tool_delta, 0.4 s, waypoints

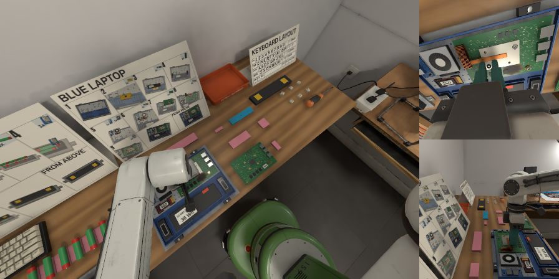R -82 526 59, 0 100 0, 84 0 54, 13. Base. Head -35 68. Camera 569, 0 93 38, 100 0 0

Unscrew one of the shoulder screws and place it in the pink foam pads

R500500500500500602500 B500500500
